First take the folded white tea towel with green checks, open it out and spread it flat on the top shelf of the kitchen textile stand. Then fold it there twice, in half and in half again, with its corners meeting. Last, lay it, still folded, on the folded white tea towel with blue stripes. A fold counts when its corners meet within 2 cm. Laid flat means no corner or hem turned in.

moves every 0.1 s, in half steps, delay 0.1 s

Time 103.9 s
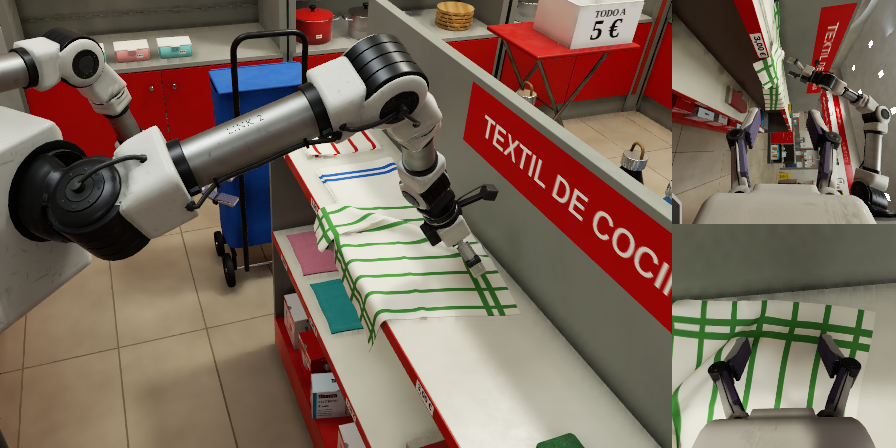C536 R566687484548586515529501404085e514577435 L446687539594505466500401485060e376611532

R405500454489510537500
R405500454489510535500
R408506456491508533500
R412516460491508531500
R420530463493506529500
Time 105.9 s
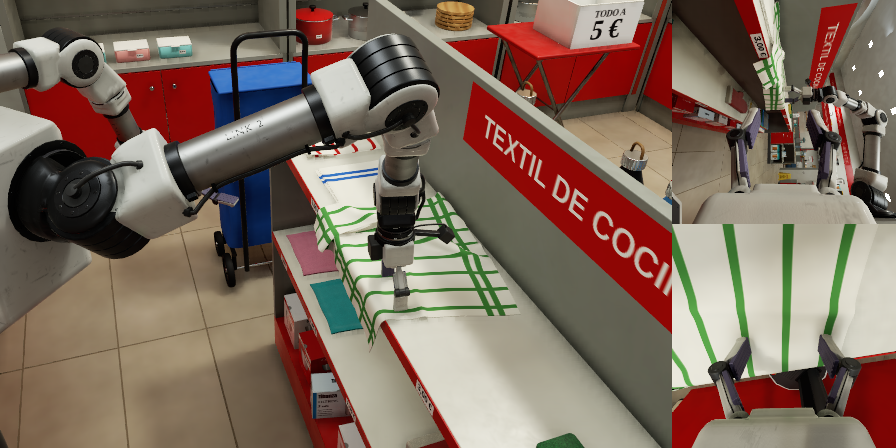C536 R531695468507600501517500401085e516575426 L446687539594505466500401485060e376612532

hold
hold
hold
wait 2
R501498484500496500500
R505500467500492500500
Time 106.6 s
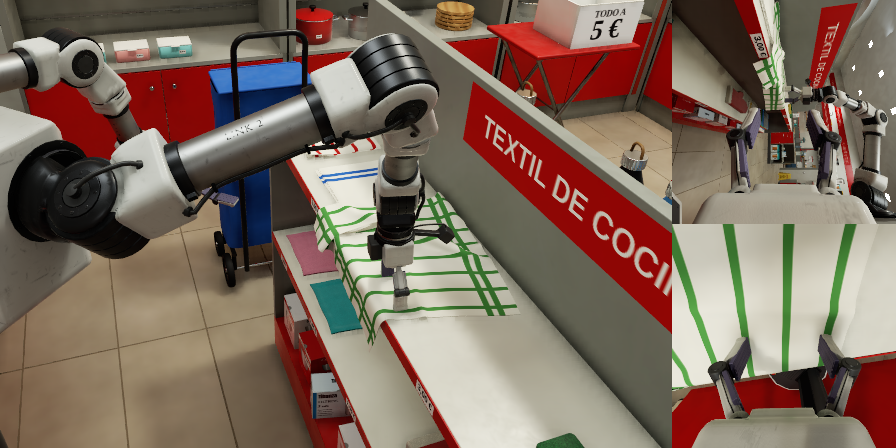C536 R531695468507600501517500402085e515575426 L446687539594505466500401485060e376612532

R510500453500486500500
R513498447500484500500
R513500449500484500500
R514500455500486498500
R514500459500486498500
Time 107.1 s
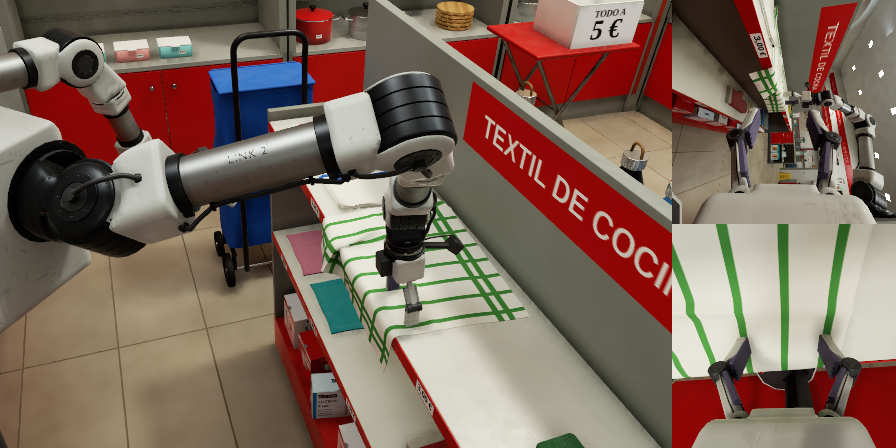C536 R535695458506600502529500404085e520579409 L446687539594505466500401485060e376612532

R515498463500488498500
R510500475500492500500
R503500488
hold
hold
